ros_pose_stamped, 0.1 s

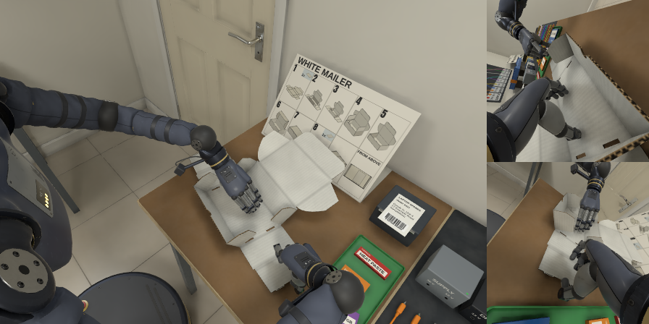R 501 -292 829, 1 12 -99, 12 99 12, 26, tips 16 18 108, 16 76 108, 7 43 74, -10 40 66, -21 39 59. L 532 -41 818, 36 -6 -93, 7 100 -4, 82, tips 12 4 124, 19 -92 125, 4 -94 125, -13 -95 122, -28 -96 107. Base. Camera 244 -478 1569, 37 55 -75, 83 -55 1
right_pose: {position: {x: 0.5007, y: -0.2922, z: 0.8290}, orientation: {x: 0.062, y: 0.996, z: 0.060, w: 0.001}}
right_gripper: {position: 0.0261}
right_thumb: {thumb_x: 0.0156, thumb_y: 0.0184, thumb_z: 0.1077}
right_index: {index_x: 0.0163, index_y: 0.0756, index_z: 0.1076}
right_middle: {middle_x: 0.0066, middle_y: 0.0432, middle_z: 0.0739}
right_ring: {ring_x: -0.0096, ring_y: 0.0400, ring_z: 0.0657}
right_little: {little_x: -0.0212, little_y: 0.0392, little_z: 0.0592}
left_pose: {position: {x: 0.5321, y: -0.0413, z: 0.8182}, orientation: {x: 0.031, y: 0.982, z: -0.024, w: 0.185}}
left_gripper: {position: 0.0823}
left_thumb: {thumb_x: 0.0116, thumb_y: 0.0041, thumb_z: 0.1235}
left_index: {index_x: 0.0186, index_y: -0.0924, index_z: 0.1250}
left_middle: {middle_x: 0.0039, middle_y: -0.0941, middle_z: 0.1254}
left_ring: {ring_x: -0.0126, ring_y: -0.0951, ring_z: 0.1216}
left_little: {little_x: -0.0282, little_y: -0.0957, little_z: 0.1067}
base: {forward: 0.0000, left: 0.0000, turn_left: 0.000}

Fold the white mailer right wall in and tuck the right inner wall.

right_pose: {position: {x: 0.5035, y: -0.2917, z: 0.8089}, orientation: {x: 0.062, y: 0.996, z: 0.060, w: 0.000}}
right_gripper: {position: 0.0299}
right_thumb: {thumb_x: 0.0157, thumb_y: 0.0155, thumb_z: 0.1076}
right_index: {index_x: 0.0161, index_y: 0.0782, index_z: 0.1079}
right_middle: {middle_x: 0.0066, middle_y: 0.0433, middle_z: 0.0746}
right_ring: {ring_x: -0.0095, ring_y: 0.0401, ring_z: 0.0664}
right_little: {little_x: -0.0209, little_y: 0.0390, little_z: 0.0601}
left_pose: {position: {x: 0.5340, y: -0.0376, z: 0.7980}, orientation: {x: 0.035, y: 0.984, z: -0.021, w: 0.176}}
left_gripper: {position: 0.0786}
left_thumb: {thumb_x: 0.0148, thumb_y: -0.0002, thumb_z: 0.1246}
left_index: {index_x: 0.0213, index_y: -0.0934, index_z: 0.1253}
left_middle: {middle_x: 0.0039, middle_y: -0.0935, middle_z: 0.1254}
left_ring: {ring_x: -0.0126, ring_y: -0.0950, ring_z: 0.1217}
left_little: {little_x: -0.0281, little_y: -0.0964, little_z: 0.1064}
